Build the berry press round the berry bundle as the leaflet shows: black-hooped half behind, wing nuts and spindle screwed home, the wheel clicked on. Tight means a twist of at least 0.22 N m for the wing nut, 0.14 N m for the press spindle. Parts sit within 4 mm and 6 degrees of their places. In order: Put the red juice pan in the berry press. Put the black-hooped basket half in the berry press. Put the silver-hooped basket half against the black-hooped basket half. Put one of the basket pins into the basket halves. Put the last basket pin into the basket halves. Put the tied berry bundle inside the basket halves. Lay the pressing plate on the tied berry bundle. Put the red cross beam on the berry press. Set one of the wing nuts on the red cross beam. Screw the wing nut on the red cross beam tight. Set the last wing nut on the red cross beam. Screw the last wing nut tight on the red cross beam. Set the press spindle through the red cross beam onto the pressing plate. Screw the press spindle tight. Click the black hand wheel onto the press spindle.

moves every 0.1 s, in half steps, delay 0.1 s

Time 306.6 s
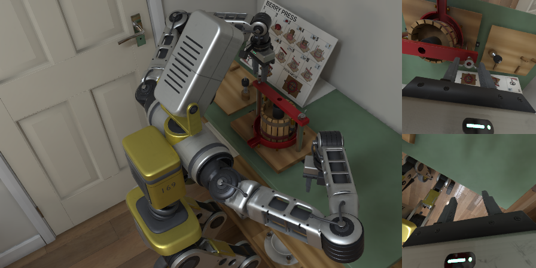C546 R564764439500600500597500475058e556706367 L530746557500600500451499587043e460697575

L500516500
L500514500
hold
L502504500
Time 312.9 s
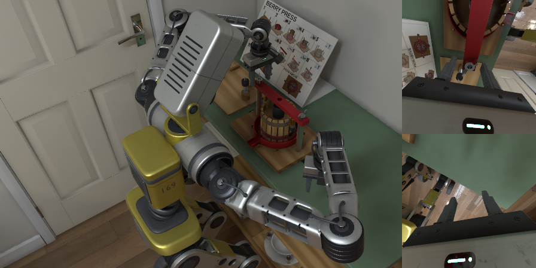C546 R564764439500600500597500475058e556706367 L530751557500600500412500452056e460695575

L500500500500502500460
L500500500500502500460
L500500500500500500474
hold
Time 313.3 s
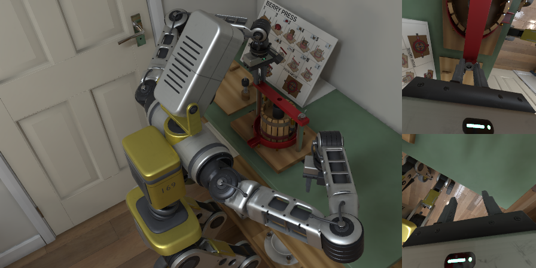C546 R564764439500600500597500475058e556706367 L529751557500600500412500453020e460695575

hold
hold
hold
L502500502500546500500
L502500502500590500500
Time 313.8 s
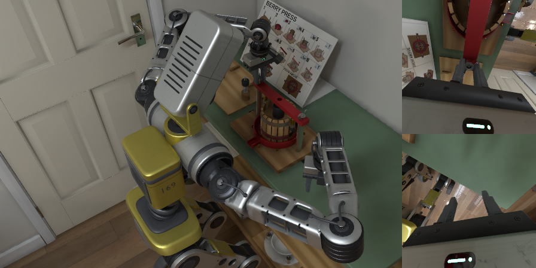C546 R564764439500600500597500475058e556706367 L529751556499600500407499464020e460696575

L502500502500608500500
L502500502500610500500e502506502
L502500502500610500500
L502500502500610500500
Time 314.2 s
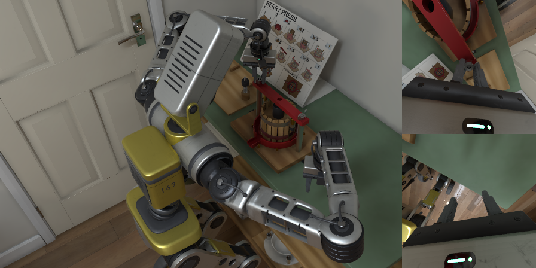C546 R564764439500600500597500475058e556705367 L529751556499600500409499541020e460698576

L502500502500610500500
L502500502500612500500
L502500502500612500500
L502500502500610500500e500502500
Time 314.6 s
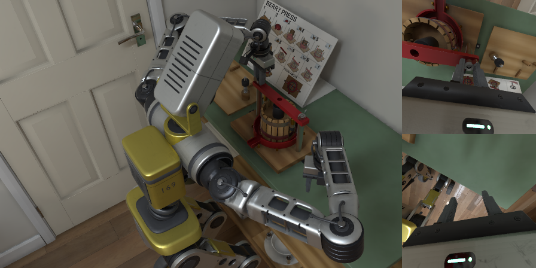C546 R564764439500600500597500475058e556705367 L529751557499600500468499595020e460701576

L502500502500610500500
L502500502500610500500
L502500502498610500500
L502498502498610500500
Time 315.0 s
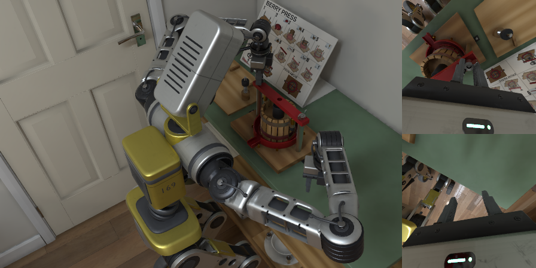C546 R564764439500600500597500475058e556706367 L529751557499600501546500589020e461702576

L502498502498612500500
L502498502500612500500e500502500
L502498502500610500500
L502498502498610500500
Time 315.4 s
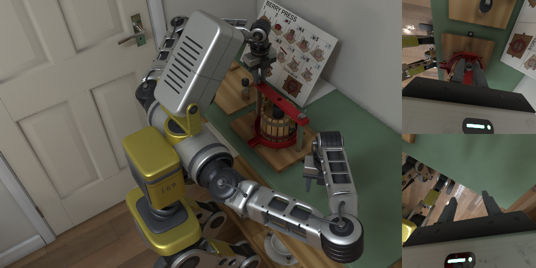C546 R564764439500600500597500475058e556706367 L529751557499600500596500528020e461703577

L502498502498610500500
L502498502500610500500
L502498502500610500500e502500500
L502498502500610500500
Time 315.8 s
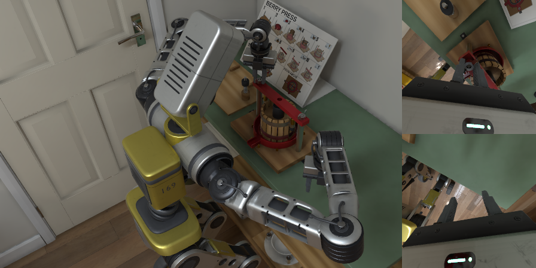C546 R564764439500600500597500475058e556706367 L529751557499600500587501450020e461705577

L502498502500612500500
L502498502500612500500
L502498502500610500500
L502498502500602500500
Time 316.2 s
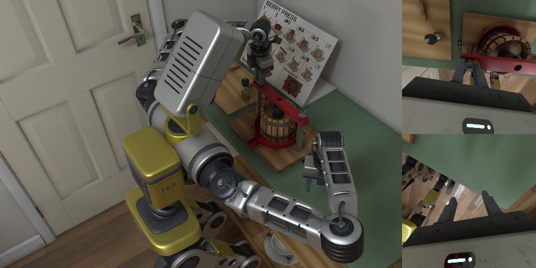C546 R564764439500600500597500475058e556706367 L529751557499600500523501403020e461707577

L502498502500566500500
L502498502500526500536
hold
hold
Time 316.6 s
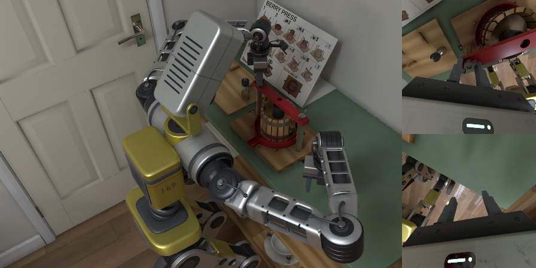C546 R564764439500600500597500475058e556706367 L530751557499600501494501400056e462707577

hold
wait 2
L500500500500454500500e496494501
L500500500500410500500
L500500500500392500500
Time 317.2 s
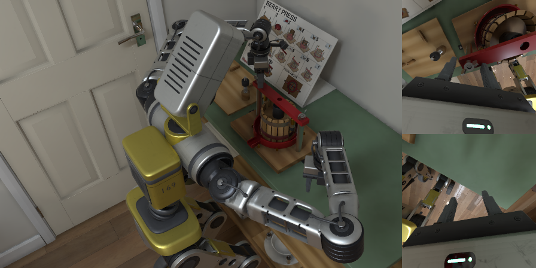C546 R564764439500600500597500475058e556705368 L530751557499600501517501401056e462706577

L500500500500392498500e498490498
L500500500500392498500
L500498500500390500500
L500500500500390500500
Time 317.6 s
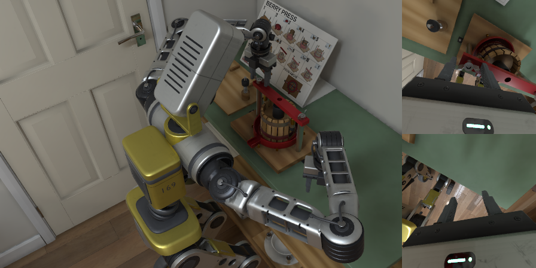C546 R564764439500600500597500475058e556706367 L530751557500600500583500444056e461705577

L500500500500392500500
L500500500500392500500e498488498
L500500500500390500500
L500500500502390500500
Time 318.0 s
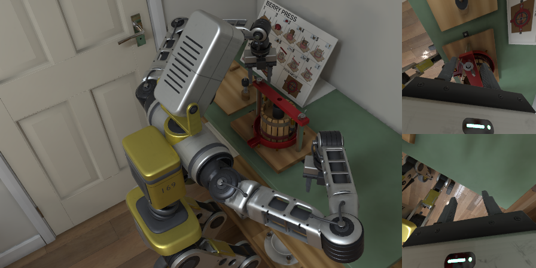C546 R564764439500600500597500475058e556705367 L530751557500600500598500521056e461703577

L500500500502390500500
L500500500500392500500
L500500500500392500500e498490498
L500500500500390500500
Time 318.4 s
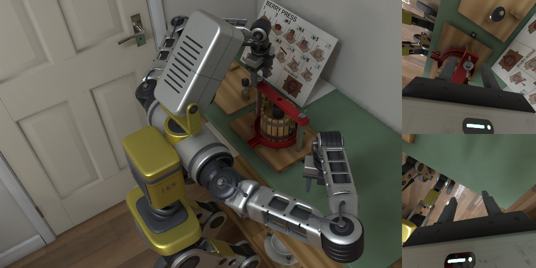C546 R564764439500600500597500475058e556706367 L530751557499600500552500585056e461702576

L500500500500390500500
L500500500502392500500
L500500500502392500500e497486497
L500500498500392500500
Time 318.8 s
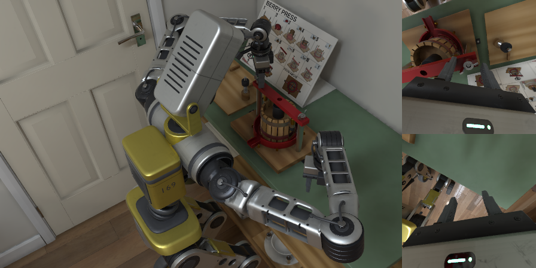C546 R564764439500600500597500475058e556706367 L530751557500600501474499596056e460700576

L500500500500390500500
L500500500500390500500
L500500500502392500500
L500500500502392500500e499486496
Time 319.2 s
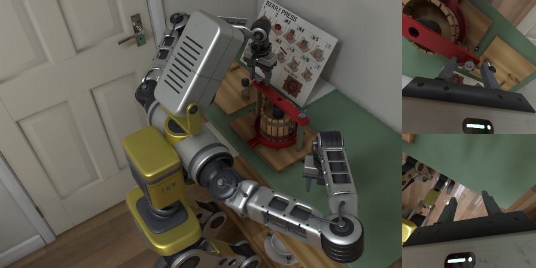C546 R564764439500600500597500475058e556706367 L530751557500600500412500547056e460698576

L500500500500390500500
L500498500500390500500
L500500500500392500500
L500500500500392500500
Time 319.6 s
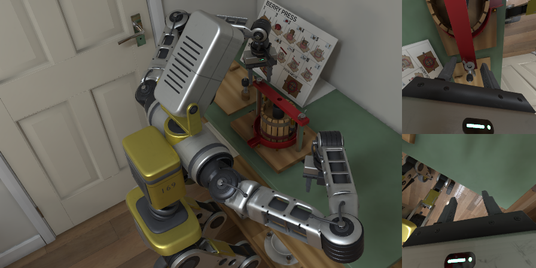C546 R564764439500600500597500475058e556706367 L530751557499600500405500468056e460696575

L500500500500398500500e499482494
L500500500500436500500
L500500500500476500500
L500500500
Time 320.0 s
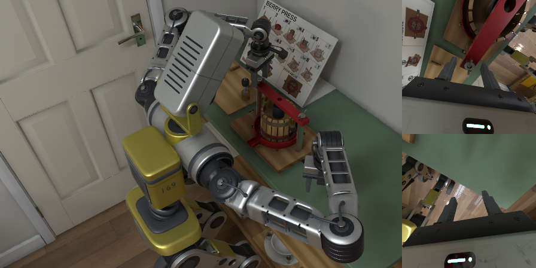C546 R564764439500600500597500475058e556706367 L530751557499600500439500421056e460694574

L500500500500500500460
L500500500500502500460
L500500500500500500462
hold
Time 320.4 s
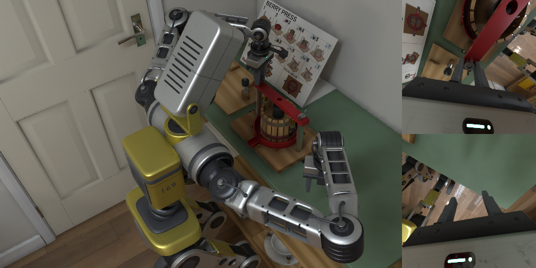C546 R564764439500600500597500475058e556706367 L530751556499600500439499421020e460694574

L500500502502500500500
hold
hold
L500500502500546500500
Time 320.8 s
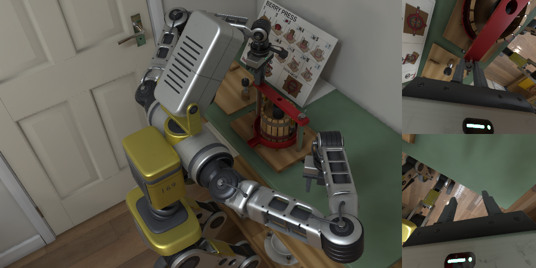C546 R564764439500600500597500475058e556706367 L530751557499600500439500421020e460694574

L502500502500590500500
L502500502500608500500
L502500502500610500500
L502500502500610500500
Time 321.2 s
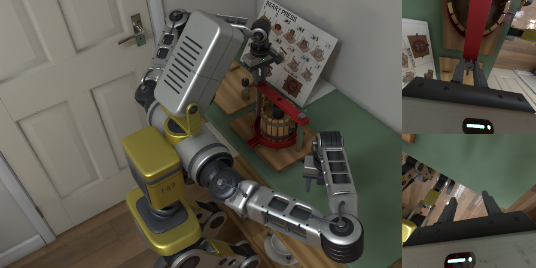C546 R564764439500600500597500475058e556706367 L529751556499600500404499472020e460696575

L502498502500610500500
L502498502498610500500e500506502
L503498503498610500500
L503498503500610500500
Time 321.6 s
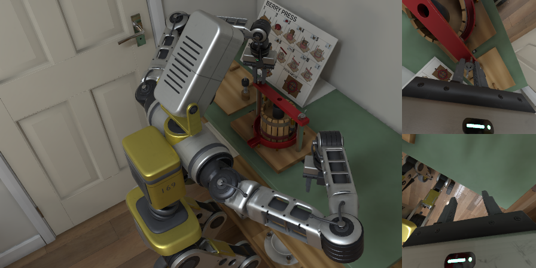C546 R564764439500600500597500475058e556706367 L529751556499600500414499550020e460699576

L503498503500608498500
L503500503500608498500
L503498503500610498500e500502500
L504498501500610500500
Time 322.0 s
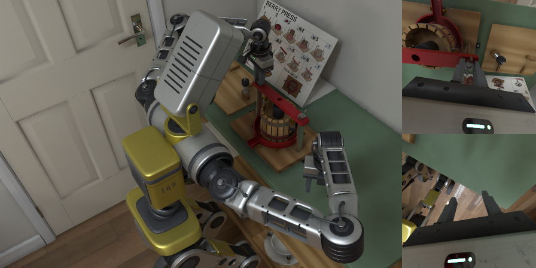C546 R564764439500600500597500475058e556706367 L529751556499600500477500597020e460701576

L504498501500610500500
L502498502500610498500
L502498502498610498500
L502498502498610500500
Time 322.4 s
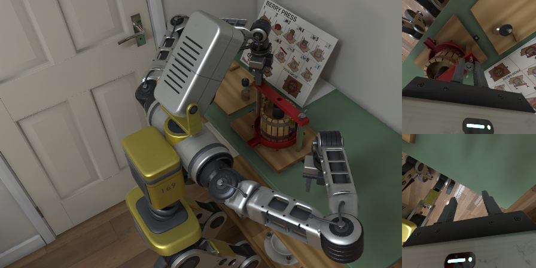C546 R564764439500600500597500475058e556706367 L529751557499600501555500584020e461703577

L504498501500610500500e502500500
L502498502500610500500
L502498502498610500500
L502498502498610500500
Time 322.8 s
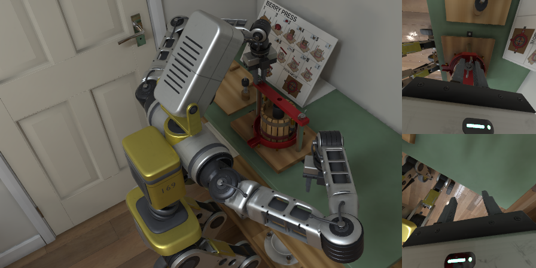C546 R564764439500600500597500475058e556706367 L529751557500600501598500518020e461704577

L502498502500610500500
L502498500500610500500
L502498500500610500500e504500499
L502498500500610500500
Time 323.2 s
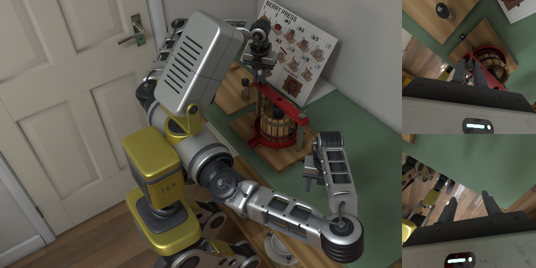C546 R564764439500600500597500475058e556706367 L529751557500600500581501441020e461706577

L502498502498608500500
L502498502498608500500
L502496502500602500500
L502496502500566500500
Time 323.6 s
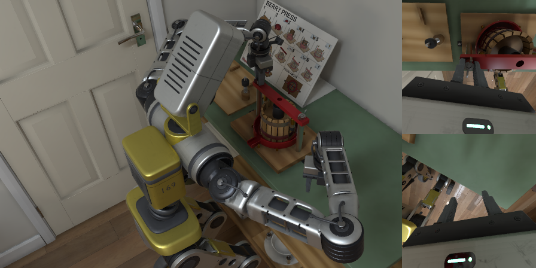C546 R564764439500600500597500475058e556706367 L530751557499600500514500401020e462707577

L502496502500524500536
hold
L500500500500500500500
hold
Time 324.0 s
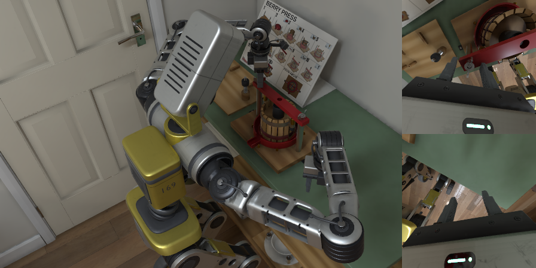C546 R564764439500600500597500475058e556706367 L530751557500600500494500400056e462707577

hold
hold
L500500500500458500500
L500500500500416500500e498488498
L500500500500398500500
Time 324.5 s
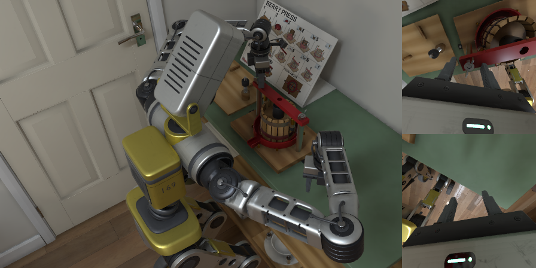C546 R564764439500600500597500475058e556706367 L530751557499600500524500403056e462706577

L500498498500396500500
L500500500500396500500
L500500500502398500500
L500500500502398500500
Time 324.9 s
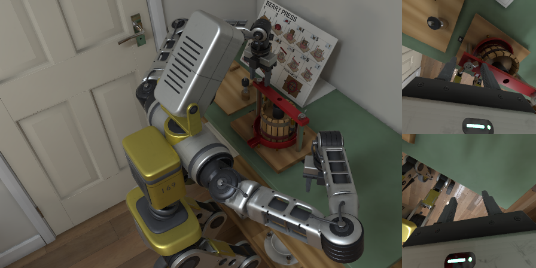C546 R564764439500600500597500475058e556706367 L530751557499600500585501447056e461705577

L500500500500398500500e498488498
L500500500500396498500
L500498500500396498500
L498500500500398500500
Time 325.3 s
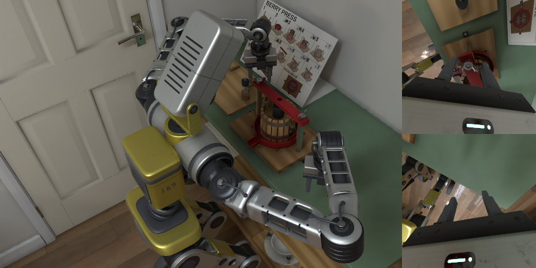C546 R564764439500600500597500475058e556706367 L530751557500600500598500521056e461704577

L500500500500398500500
L500500500500396500500
L500500500500396500500e500488498
L500500500502398500500
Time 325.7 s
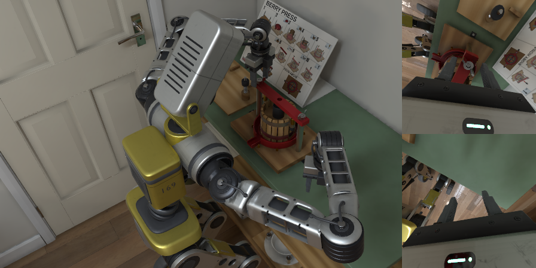C546 R564764439500600500597500475058e556706367 L529751557500600500556500583056e461702577

L500500500502398500500
L500500500500398500500
L500500500500396500500
L500500500500396500500e499486496
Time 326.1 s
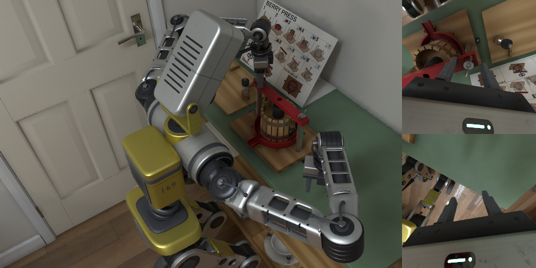C546 R564764439500600500597500475058e556705367 L529751557500600500483500599056e461701576

L500500500500398500500
L502498500500398500500
L500500500500398500500
L500500500502396500500
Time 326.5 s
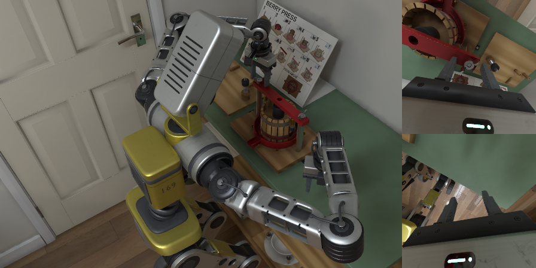C546 R564764439500600500597500475058e556706367 L530751557499600500420500559056e460699576

L500500500502396500500
L502500498500398500500e499486496
L500500500500398500500
L500500500500398500500
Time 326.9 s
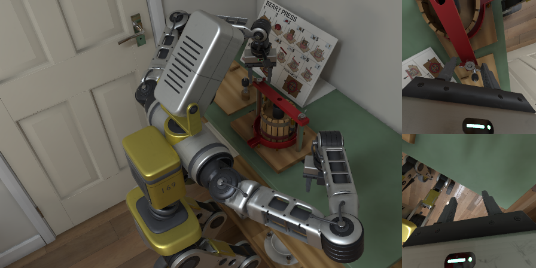C546 R564764439500600500597500475058e556706367 L530751557499600500401500487056e460696575

L500500500500396500500
L500500500500396500500
L500500500500404500500
L500500500500440500500
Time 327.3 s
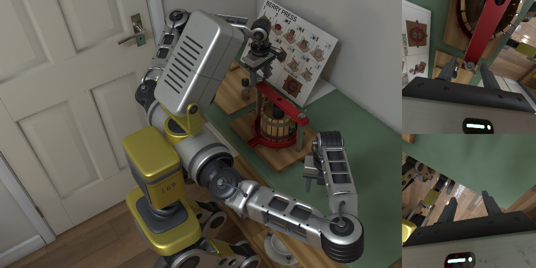C546 R564764439500600500597500475058e556706367 L530751557500600500437500423056e460695575

hold
hold
L498500500500500500460
L498500500500500500460
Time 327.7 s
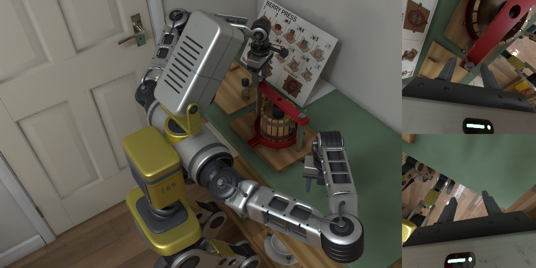C546 R564764439500600500597500475058e556706367 L530751557500600500444500417038e460695575

L500500500500500500462
hold
hold
hold
L502500502500542500500e500496498
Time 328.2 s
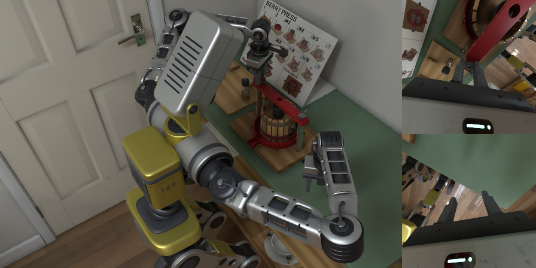C546 R564764439500600500597500475058e556706367 L530751557499600500444500417020e460695575

L502500502500584500500
L502500502500602500500
L502498502500604500500
L502498502500604498500
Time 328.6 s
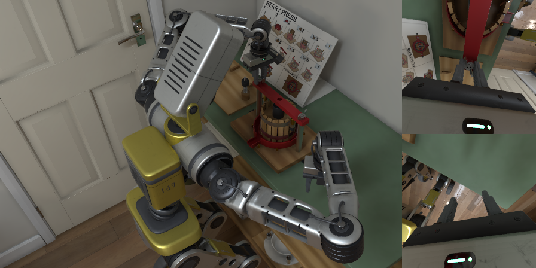C546 R564764439500600500597500475058e556706367 L529751556499600500405499470020e460696575

L502498502500604498500
L502498502500604500500
L503498503500604500500e500504502
L503500503500604500500
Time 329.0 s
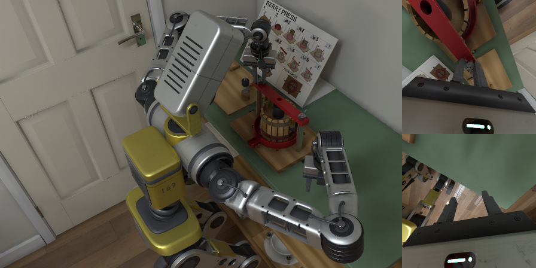C546 R564764439500600500597500475058e556706367 L529751556499600500410499544020e460698576

L503500503500602498500
L502500502500602498500
L502498502500604500500
L502498502500604500500
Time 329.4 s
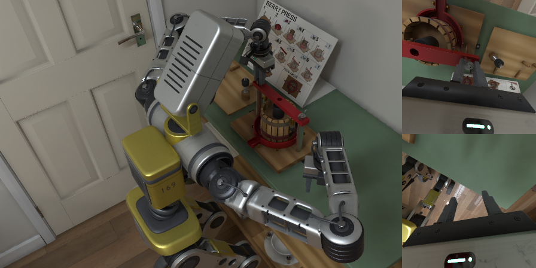C546 R564764439500600500597500475058e556706367 L529751556499600500465500594020e461701576

L502498502500604498500e500502500
L502498502500604498500
L504498501500604498500
L502498502500604500500
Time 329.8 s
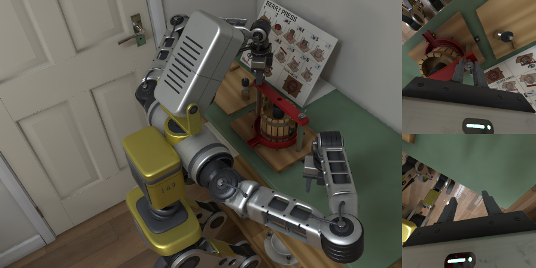C546 R564764439500600500597500475058e556706367 L529751557499600500540500592020e461702576

L502498502500604500500
L502498502498602500500
L502498502498602500500e500500500
L502498502498604500500
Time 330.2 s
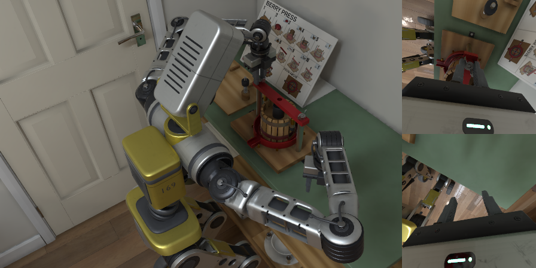C546 R564764439500600500597500475058e556706367 L529751557499600500592501540020e461703577

L502498502500604500500
L502498502500604500500
L502498502500596500500
L502498500500562500500
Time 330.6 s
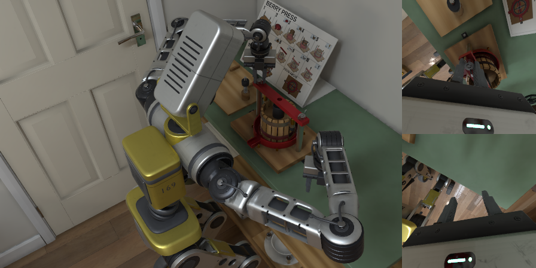C546 R564764439500600500597500475058e556706367 L529751557499600500595501467020e461705577

hold
hold
hold
L502498502500504500536
hold
